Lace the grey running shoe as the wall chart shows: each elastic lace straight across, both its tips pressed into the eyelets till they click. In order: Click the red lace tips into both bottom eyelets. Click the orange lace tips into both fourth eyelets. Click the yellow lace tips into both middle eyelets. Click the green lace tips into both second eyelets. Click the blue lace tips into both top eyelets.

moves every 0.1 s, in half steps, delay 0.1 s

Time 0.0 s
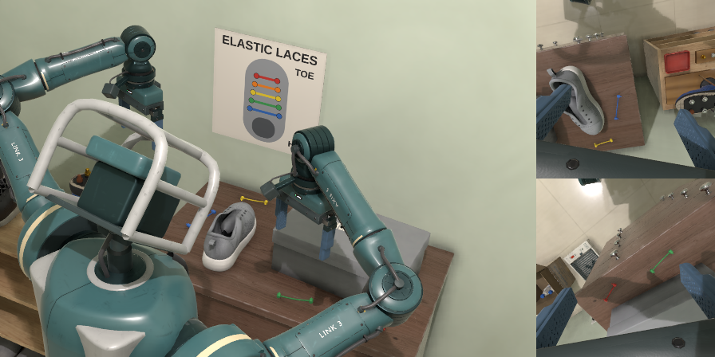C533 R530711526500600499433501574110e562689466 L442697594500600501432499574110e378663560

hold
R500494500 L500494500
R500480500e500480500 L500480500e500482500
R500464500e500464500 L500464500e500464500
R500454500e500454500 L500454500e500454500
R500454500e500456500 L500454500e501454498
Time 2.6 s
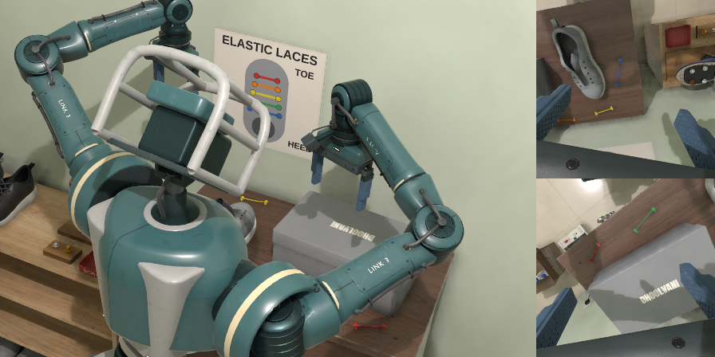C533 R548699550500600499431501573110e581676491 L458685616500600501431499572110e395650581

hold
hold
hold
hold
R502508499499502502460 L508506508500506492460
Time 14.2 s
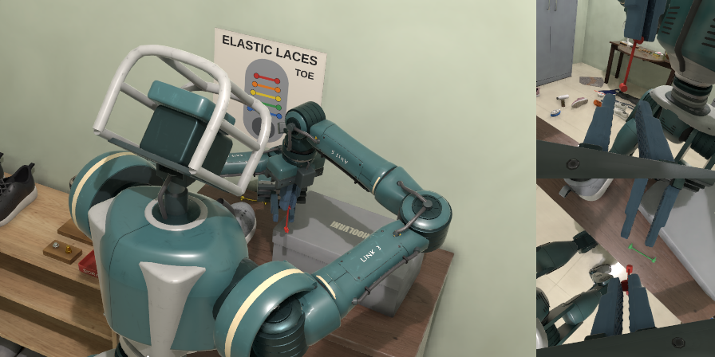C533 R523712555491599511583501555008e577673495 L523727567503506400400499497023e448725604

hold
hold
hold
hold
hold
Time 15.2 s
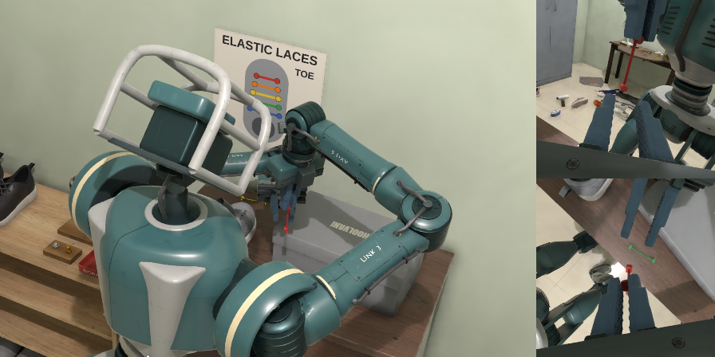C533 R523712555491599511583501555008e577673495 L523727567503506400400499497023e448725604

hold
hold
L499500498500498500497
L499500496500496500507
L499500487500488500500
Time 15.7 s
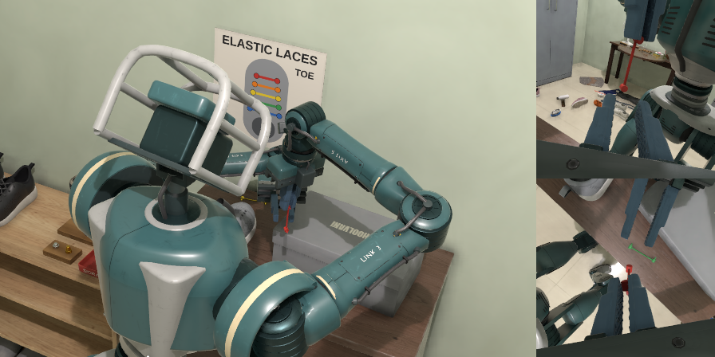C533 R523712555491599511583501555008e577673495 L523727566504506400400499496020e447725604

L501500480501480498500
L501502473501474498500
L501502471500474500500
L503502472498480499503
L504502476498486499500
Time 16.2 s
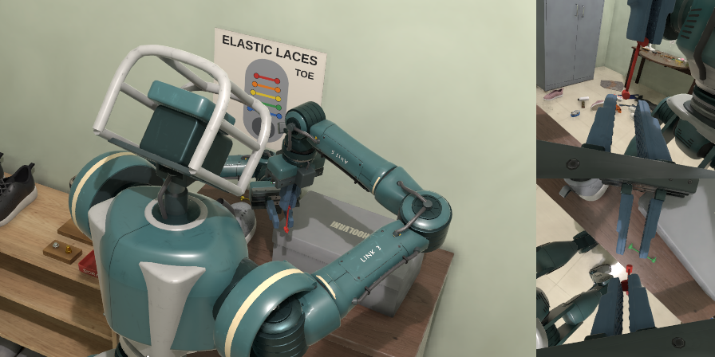C533 R523712555491599511583501555008e577673495 L523727560522506403403500478023e435727604

L504502485500492500497
L503502490
L502500494500500500497
L501500496
hold
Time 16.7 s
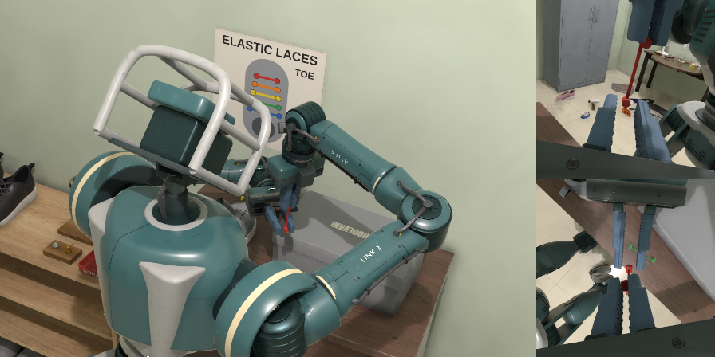C533 R523712555491599511583501555008e577673495 L524728557527505404404500473020e434727604

L501500498500500500497
hold
L500500500500500500497
hold
L500500500500500500497
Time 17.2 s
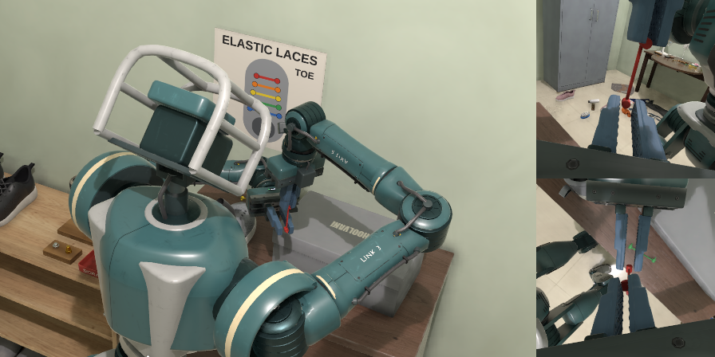C533 R523712555491599511583501555008e577673495 L524728556527505404404500473014e434727604

hold
L500500500500500500497
hold
hold
hold
L500500500500500500497
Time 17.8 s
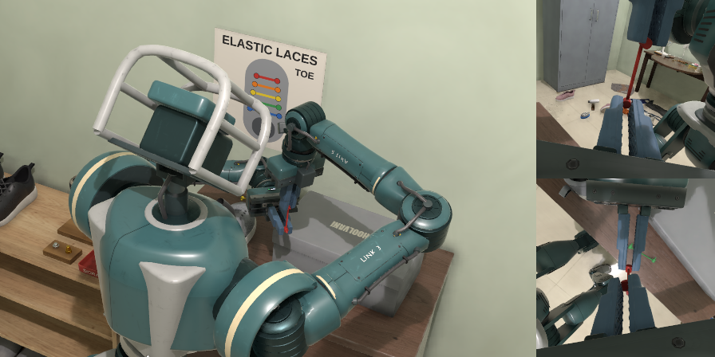C533 R523712555491599511583501555008e577673495 L524728556527505404404500473008e434727604

hold
hold
B499502504
B497507515
B493515531
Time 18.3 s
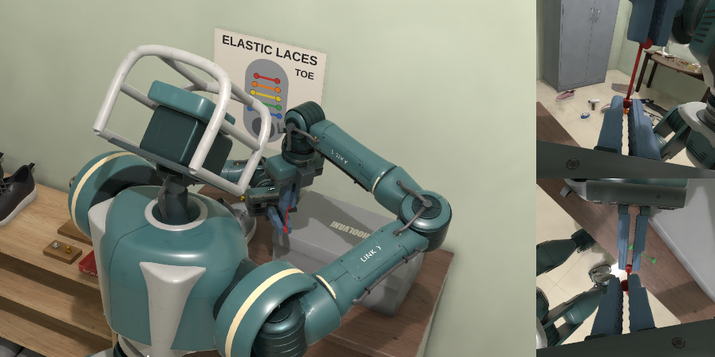C533 R521712557491599511583501556008e575673497 L522728558528506404404500472007e431727603

B489522547
B486528559
B485531567
B484532569
B485531567
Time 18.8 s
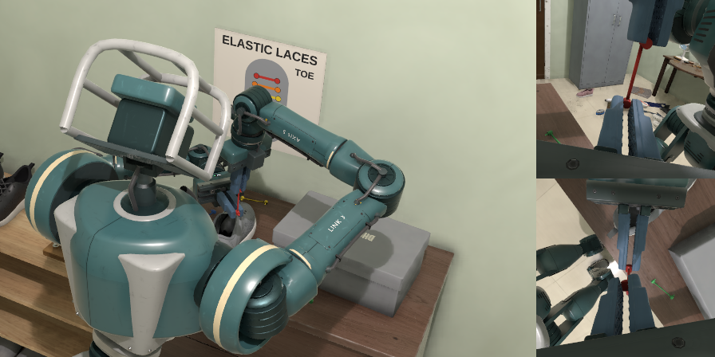C533 R489712571489599509569501573008e555673524 L489728572548505413412500452007e391727598

B487528559
B489522548
B492515534
B496508517
hold
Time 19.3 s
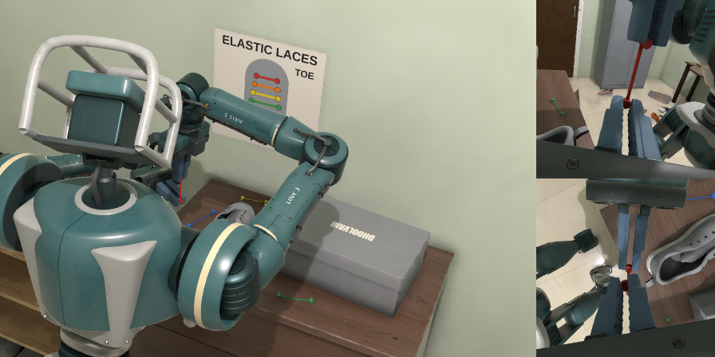C533 R463712577488599507556501583008e536673541 L464727578561505421421500439007e363727588

hold
R502500501 L502500501
hold
hold
hold
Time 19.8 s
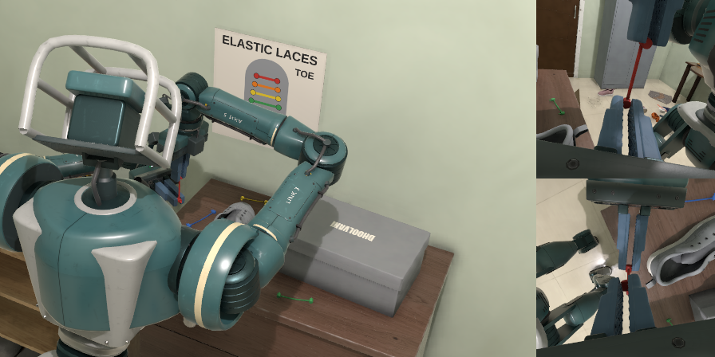C533 R464712577488599507557501582008e536673541 L464728578561505421421500439007e363727588

R502500501501498502500 L500500500502498501500
R506498502503496505500 L498500501503496503500
R514498504509488513500 L494498507507492506500
R521498506513480522500 L491496510511486511500
R530502506516472533500 L490490516516480517500
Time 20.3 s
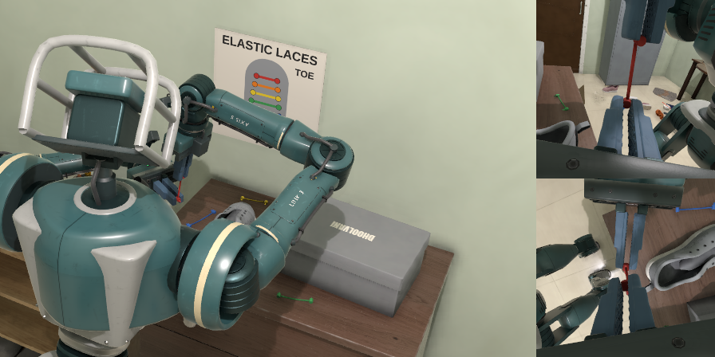C533 R466711577478597511550501587008e543677538 L463727579565512425425500434007e360724588

R535506509518466542500 L489486518520476520500
R534512511516464548500 L490480520521474522500
R532514511516462550500 L491474518521472524500
R528518512513462551500 L497470518520472526500
R524522512509460550500 L502466517518472525500
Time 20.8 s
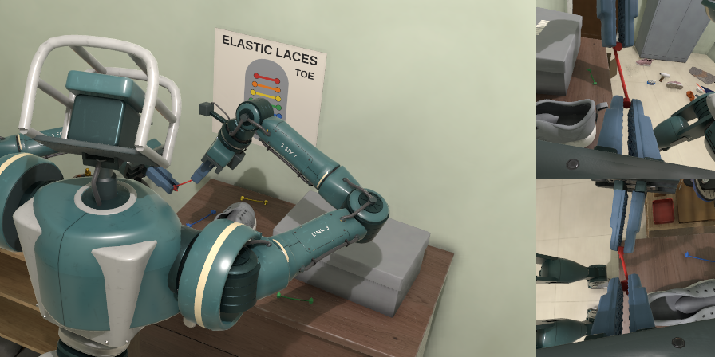C533 R475714580436577510518502598008e559700525 L461721584575539447442500418007e350712587

R517524515505460551500 L510466517516474527500
R508524517501462552500 L516466517515472529500
R502522517496462553500 L524468512515472531500
R495518517494460552500 L528470512513472530500
R491512518493462550500 L532474513511472530500
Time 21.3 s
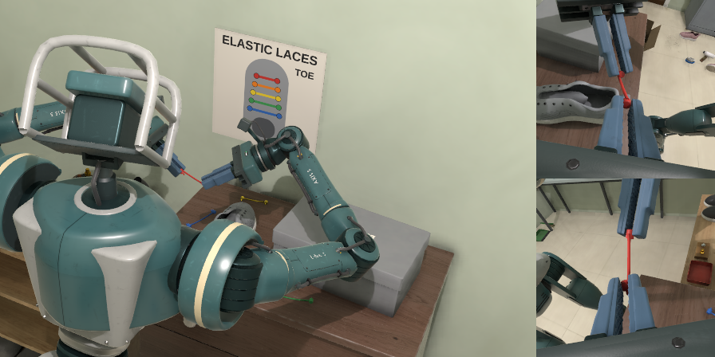C533 R478720584410538481481503598008e552720527 L466713587572564473465500406007e355699592

R487508517490464547500 L534480511509474527500
R488504513490470539500 L529488508506478524500
R491500512490476530500 L523494506503482519500
R494498509493484519500 L515498504503488511500
R495498505495492509504 L508498502503494505500
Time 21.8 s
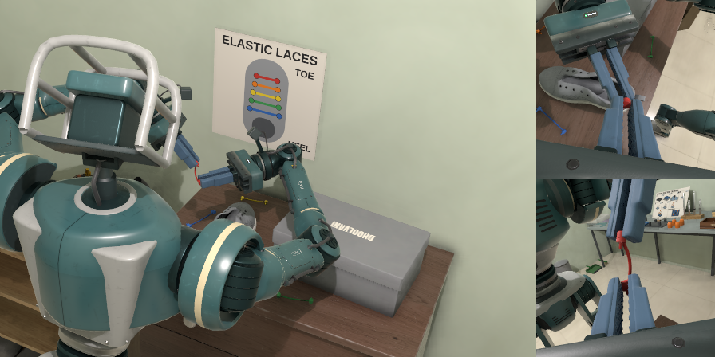C533 R475721588410506457457500590008e536725538 L473710590561578489482500402007e368690597

hold
R500500500500500500512
R502502501
hold
hold
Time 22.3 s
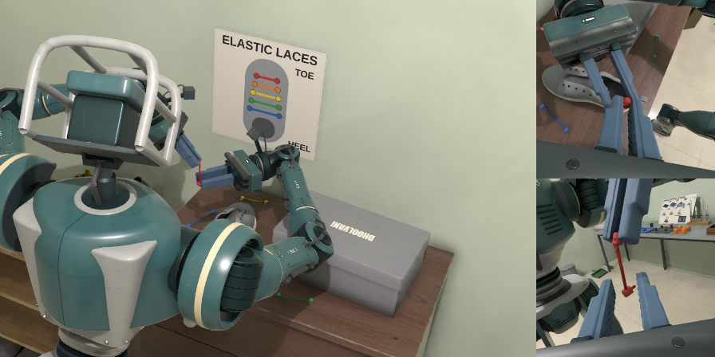C533 R475721588410504456456500590024e535725538 L473709590561579490483500401007e368689598

R502500501
R503502503
R507504504
R511504505
R515506506
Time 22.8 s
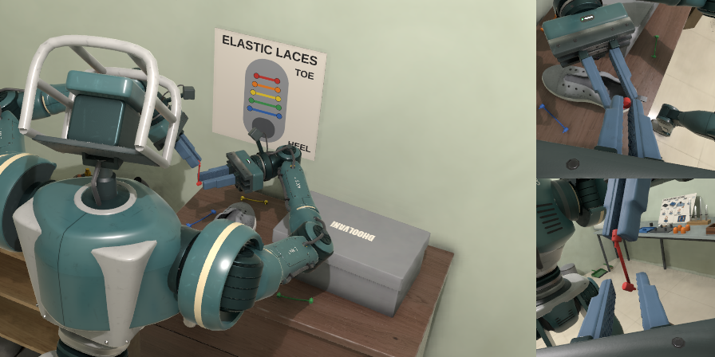C533 R477722589410504456456500590024e534724539 L473709590561579489483500401007e368689598

R517508505500508500500
R515510504500518500500
R516510500500532500500
R513506497500542500500
R512504495500544500500
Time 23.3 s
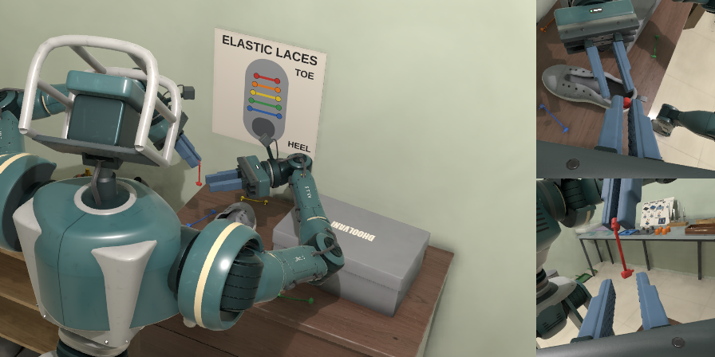C533 R481724590403505475475500597024e544730529 L473709590561579489483500401007e368689598

R508502494500538500500
R503502495500526500500
R501502496500514500500
R500500500500506500500
hold
